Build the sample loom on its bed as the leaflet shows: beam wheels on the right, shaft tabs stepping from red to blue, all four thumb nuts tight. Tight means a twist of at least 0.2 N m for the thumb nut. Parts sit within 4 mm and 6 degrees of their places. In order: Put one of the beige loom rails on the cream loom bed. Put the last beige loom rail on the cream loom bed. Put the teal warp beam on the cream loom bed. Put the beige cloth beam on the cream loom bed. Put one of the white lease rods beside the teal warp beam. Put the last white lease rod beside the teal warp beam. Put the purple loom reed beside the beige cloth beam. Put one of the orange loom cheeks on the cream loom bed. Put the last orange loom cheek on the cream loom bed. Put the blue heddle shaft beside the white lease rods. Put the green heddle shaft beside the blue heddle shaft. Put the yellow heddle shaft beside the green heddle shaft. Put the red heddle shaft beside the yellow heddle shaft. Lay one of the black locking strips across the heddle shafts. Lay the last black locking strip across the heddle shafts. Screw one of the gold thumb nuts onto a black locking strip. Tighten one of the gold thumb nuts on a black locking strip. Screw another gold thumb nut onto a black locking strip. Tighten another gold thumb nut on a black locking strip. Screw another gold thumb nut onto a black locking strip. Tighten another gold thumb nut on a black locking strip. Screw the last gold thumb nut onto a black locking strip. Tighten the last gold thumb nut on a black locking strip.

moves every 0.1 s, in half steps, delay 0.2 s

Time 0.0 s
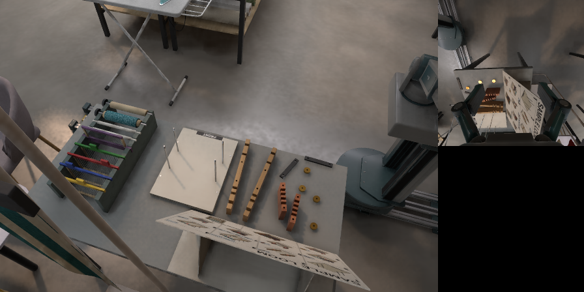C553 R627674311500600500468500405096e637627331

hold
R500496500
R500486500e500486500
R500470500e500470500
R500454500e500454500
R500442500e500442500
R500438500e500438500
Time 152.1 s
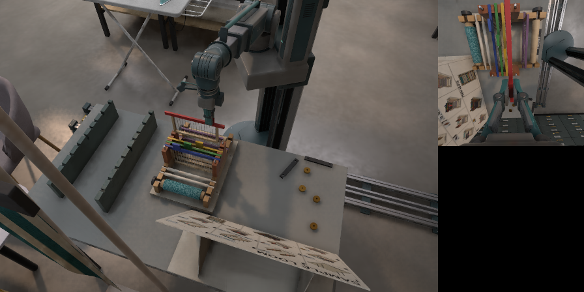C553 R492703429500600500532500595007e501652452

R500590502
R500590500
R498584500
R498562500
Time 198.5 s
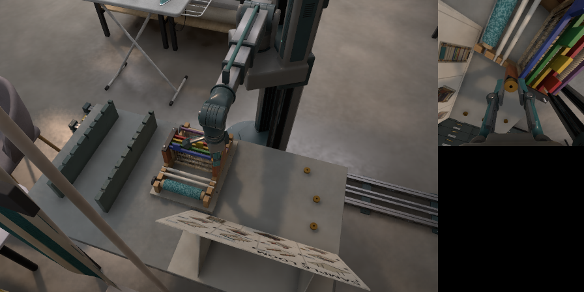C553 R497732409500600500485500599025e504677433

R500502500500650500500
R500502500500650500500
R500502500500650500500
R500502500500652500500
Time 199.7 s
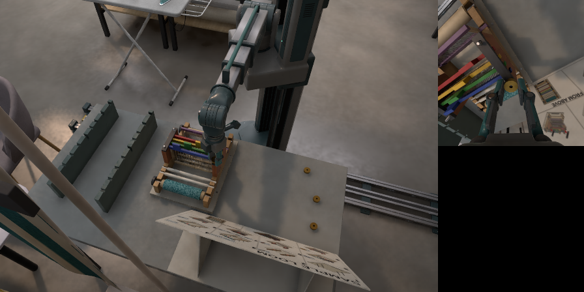C553 R496732411500600500556500417025e504677434

R502500502500652500500
R500500500500652500500
R500500500500650500500
R500502500500650500500
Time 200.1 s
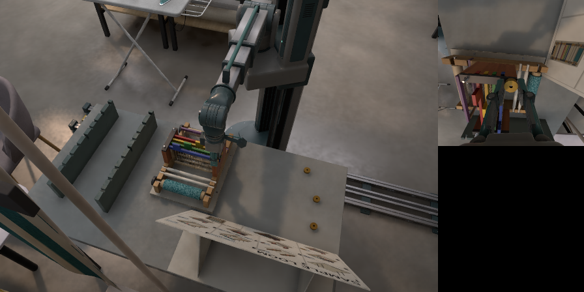C553 R497732411499600500470500405025e504677434

R500502500500652500500
R500500500500644500500
R500500500500602500500
hold
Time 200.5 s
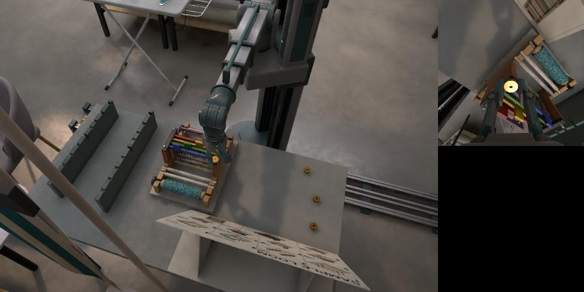C553 R497732410500600501407500464025e504677434

R500500500500518500500
hold
hold
hold
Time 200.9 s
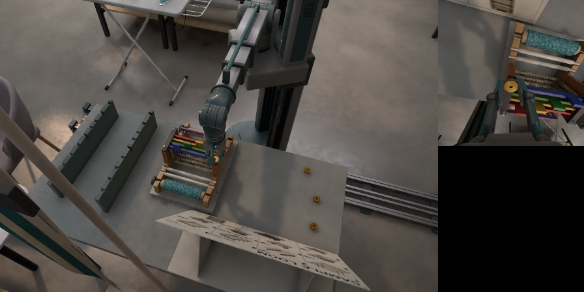C553 R497732410500600501400500508025e504677434

R500502500500450500514
R500502500500400498506
R500502500500362498500
R498500500500352500500
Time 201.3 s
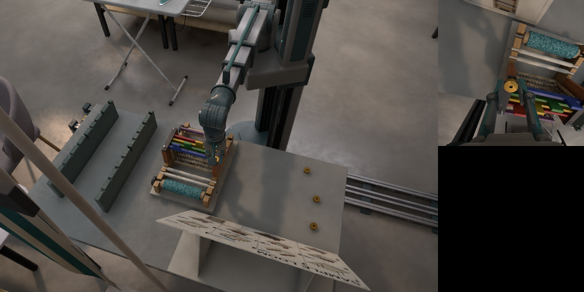C553 R497732410500600501400500494028e504677434

R500500500500350500500
R500500500500350500500
R500500500500350500500
R500500500500350500500
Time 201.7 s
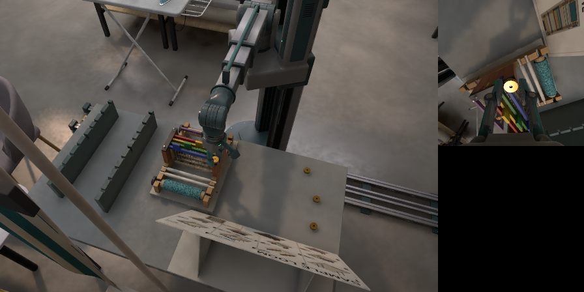C553 R497732411500600500440500420031e504677434

R500498500500348500500
R500498500500348500500
R500500500500348500500
R500500500500350500500
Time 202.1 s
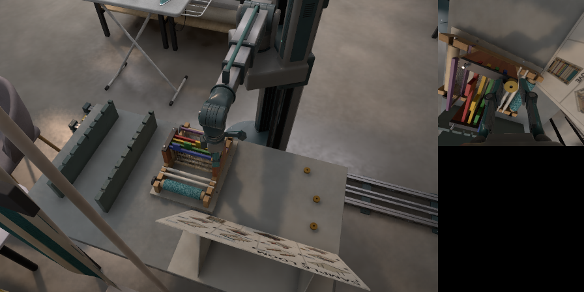C553 R496732411499600500525500403031e504677434

R502500500500350500500
R502500500500350500500
R500500500500348500500
R500502500500348500500
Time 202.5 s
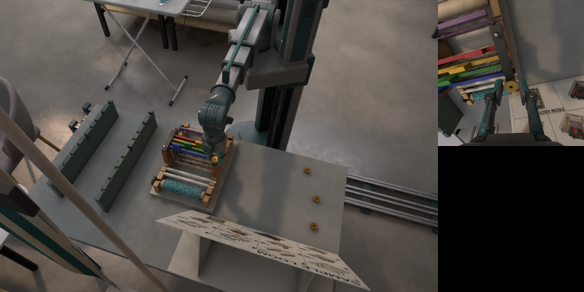C553 R496732410500600499591500459031e504677434

R498500500500348500500
R500500500500350500500
R500500502500350500500
R500500502500350500500
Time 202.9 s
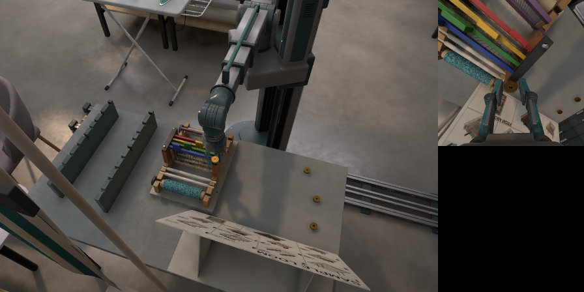C553 R496732409501600499589500547031e504677434

R500500502500348500500
R500500500500348500500
R500500500500348500500
R500500500498350500500
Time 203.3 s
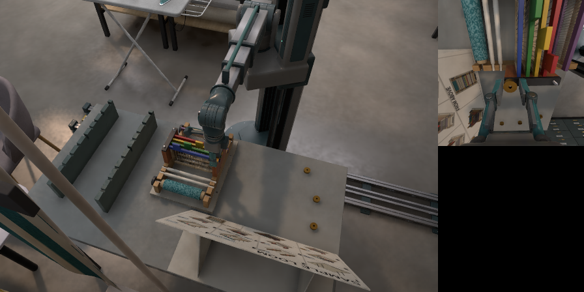C553 R496732409501600500519500598031e503677434

R500500500498350500500
R500500498500358500500
R500500498500398500500
R500500498500446500500
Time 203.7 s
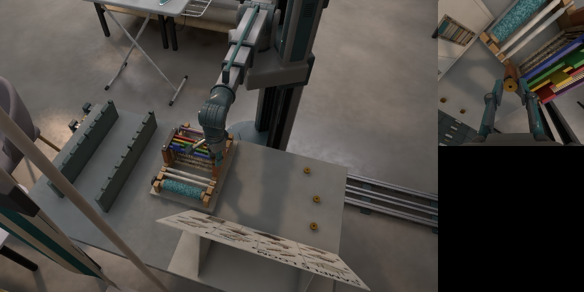C553 R497732409501600500435500576031e504677434

hold
hold
hold
hold
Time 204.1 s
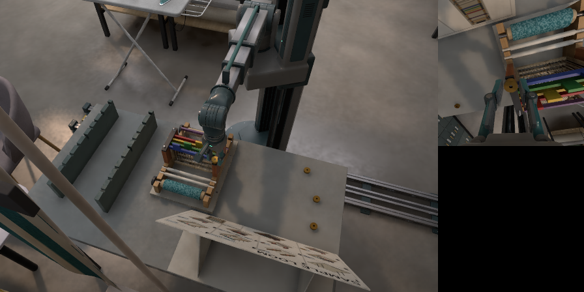C553 R497732409500600500413500550031e504677434

R500500500500550500469
R500500500500600500500
R500500500500636500500
R500500500500648500500
R500500500500650500500
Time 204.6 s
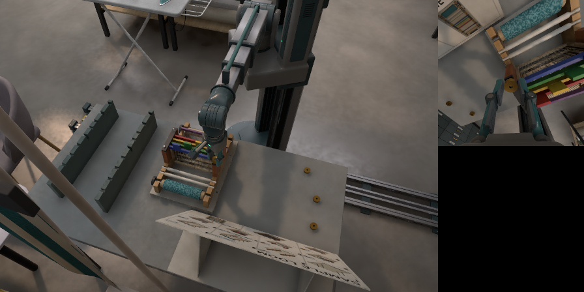C553 R497732409501600500436500576026e504677434

R500500500500652500500
R500500500500652500500
R500500500500652500500
R500500500500650500500
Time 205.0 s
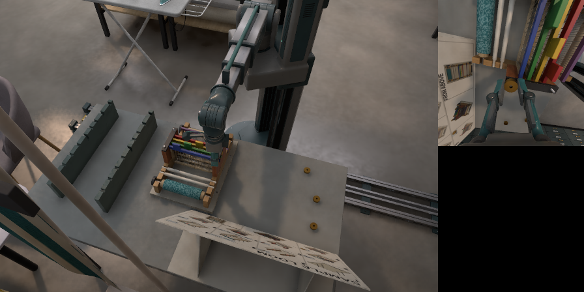C553 R496732409501600500519500598025e504677434

R500500500500650500500
R500502502500650500500
R500502502500652500500
R500500500500652500500
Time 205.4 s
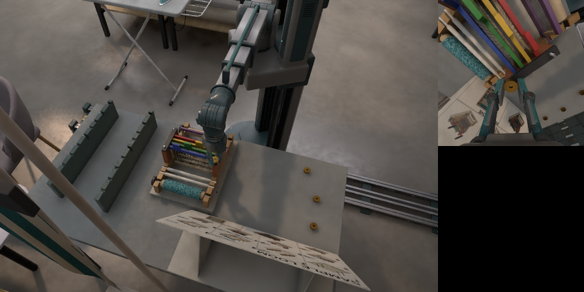C553 R496732409500600499588500547025e504677434

R500500500500652500500
R500500500500652500500
R500500500500650500500
R500500502500650500500
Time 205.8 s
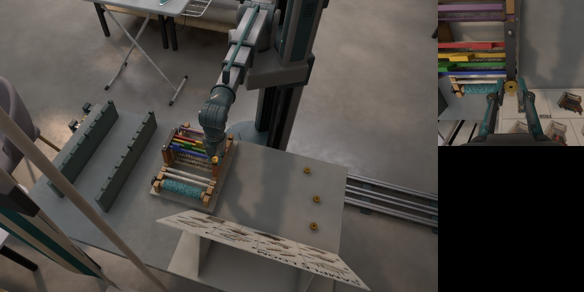C553 R496732410499600499591500460025e504677434

R500500502500650500500
R500500502500652500500
R500500502500652500500
R500500502500652500500
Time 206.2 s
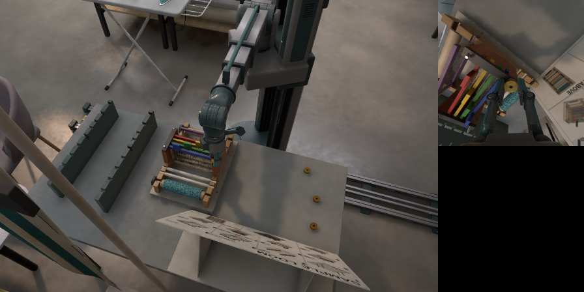C553 R496732411499600500526500403025e504677434

R500500500500652500500
R500500500500652500500
R500500500498650500500
R500500500498650500500
